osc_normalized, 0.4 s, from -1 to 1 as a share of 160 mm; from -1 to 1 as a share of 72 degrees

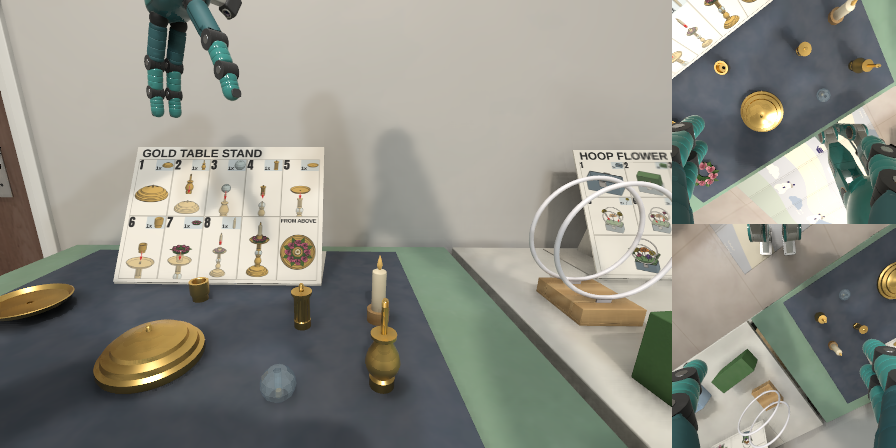R 439 31 487, 0 0 -100, 0 100 0, 126, tips 0 -75 146, 12 74 147, -12 74 147. L 443 400 340, 0 -8 -100, -12 -99 8, 126, tips 0 75 145, 12 -74 147, -12 -74 147. Base. Camera 188 49 294, 82 50 -26, 52 -85 0

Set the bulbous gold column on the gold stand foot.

[0.000, 0.000, 0.000, 0.000, 0.000, 0.000, -1.00, 0.000, 0.000, 0.000, 0.000, 0.000, 0.000, 0.000, 0.000, 0.000, 0.060, -0.012, -0.033, 0.053, -0.003, -0.010, -1.00, 0.000, 0.000, 0.000, 0.000, 0.000, 0.000, 0.000, 0.000, 0.000, 0.000, 0.000, 0.000]
